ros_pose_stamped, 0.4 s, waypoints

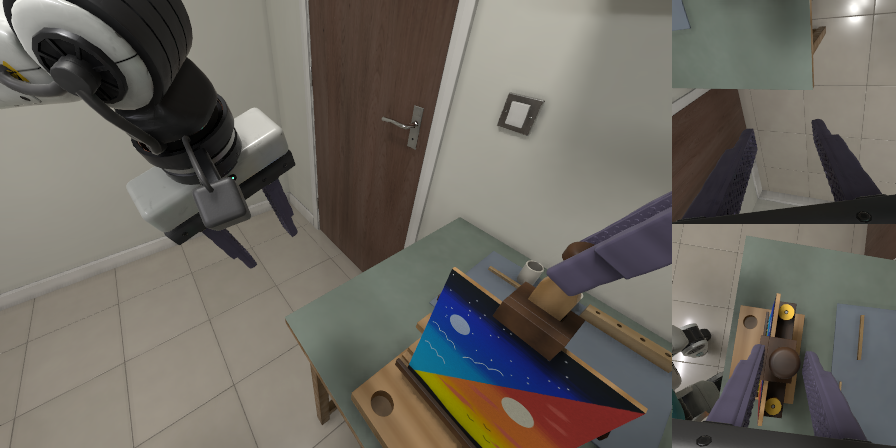R 353 -136 1209, 22 26 -94, 77 -64 1, 40. L 388 180 1122, 37 0 -93, -76 58 -30, 57. Base. Head 15 40. Camera 152 22 1378, 74 20 -64, 26 -97 0
right_pose: {position: {x: 0.3526, y: -0.1364, z: 1.2091}, orientation: {x: -0.892, y: -0.417, z: -0.158, w: 0.070}}
right_gripper: {position: 0.0397}
left_pose: {position: {x: 0.3881, y: 0.1798, z: 1.1222}, orientation: {x: -0.449, y: 0.874, z: -0.088, w: 0.166}}
left_gripper: {position: 0.0572}
base: {forward: 0.0000, left: 0.0000, turn_left: 0.000}
head: {pan: 0.262, tilt: 0.697}

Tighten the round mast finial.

right_pose: {position: {x: 0.3531, y: -0.1357, z: 1.2060}, orientation: {x: -0.891, y: -0.451, z: -0.055, w: 0.024}}
left_pose: {position: {x: 0.3881, y: 0.1799, z: 1.1222}, orientation: {x: -0.449, y: 0.874, z: -0.088, w: 0.166}}
head: {pan: 0.261, tilt: 0.697}
